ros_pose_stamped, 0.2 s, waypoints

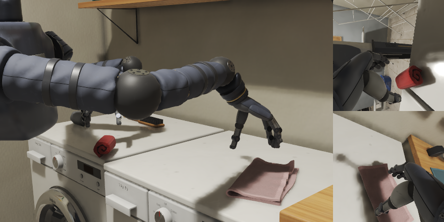R 652 75 94, -3 4 -100, 95 30 -2, 94, tips 15 -8 124, 21 102 125, 4 101 126, -13 102 122, -28 101 104. L 199 304 101, 12 -58 -81, 98 20 0, 84, tips 15 3 124, 21 -96 125, 4 -96 125, -12 -97 122, -27 -96 107. Camera 519 -1024 405, -8 98 -20, 100 8 -3
right_pose: {position: {x: 0.6520, y: 0.0754, z: 0.0944}, orientation: {x: -0.591, y: -0.806, z: -0.006, w: 0.024}}
right_gripper: {position: 0.0945}
right_thumb: {thumb_x: 0.0148, thumb_y: -0.0081, thumb_z: 0.1243}
right_index: {index_x: 0.0213, index_y: 0.1016, index_z: 0.1253}
right_middle: {middle_x: 0.0036, middle_y: 0.1010, middle_z: 0.1258}
right_ring: {ring_x: -0.0126, ring_y: 0.1020, ring_z: 0.1219}
right_little: {little_x: -0.0276, little_y: 0.1007, little_z: 0.1041}
left_pose: {position: {x: 0.1985, y: 0.3044, z: 0.1014}, orientation: {x: 0.601, y: 0.737, z: -0.194, w: 0.241}}
left_gripper: {position: 0.0840}
left_thumb: {thumb_x: 0.0151, thumb_y: 0.0029, thumb_z: 0.1241}
left_index: {index_x: 0.0213, index_y: -0.0961, index_z: 0.1253}
left_middle: {middle_x: 0.0040, middle_y: -0.0961, middle_z: 0.1250}
left_ring: {ring_x: -0.0125, ring_y: -0.0970, ring_z: 0.1217}
left_little: {little_x: -0.0272, little_y: -0.0957, little_z: 0.1067}

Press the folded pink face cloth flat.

right_pose: {position: {x: 0.6759, y: 0.0989, z: 0.0663}, orientation: {x: -0.595, y: -0.804, z: -0.011, w: 0.024}}
right_gripper: {position: 0.0960}
right_thumb: {thumb_x: 0.0148, thumb_y: -0.0121, thumb_z: 0.1233}
right_index: {index_x: 0.0213, index_y: 0.1057, index_z: 0.1243}
right_middle: {middle_x: 0.0036, middle_y: 0.1060, middle_z: 0.1258}
right_ring: {ring_x: -0.0126, ring_y: 0.1070, ring_z: 0.1219}
right_little: {little_x: -0.0276, little_y: 0.1047, little_z: 0.1021}
left_pose: {position: {x: 0.1985, y: 0.3045, z: 0.1015}, orientation: {x: 0.601, y: 0.737, z: -0.195, w: 0.241}}
left_gripper: {position: 0.0838}
left_thumb: {thumb_x: 0.0152, thumb_y: 0.0028, thumb_z: 0.1241}
left_index: {index_x: 0.0213, index_y: -0.0963, index_z: 0.1253}
left_middle: {middle_x: 0.0040, middle_y: -0.0962, middle_z: 0.1250}
left_ring: {ring_x: -0.0125, ring_y: -0.0971, ring_z: 0.1217}
left_little: {little_x: -0.0274, little_y: -0.0970, little_z: 0.1063}
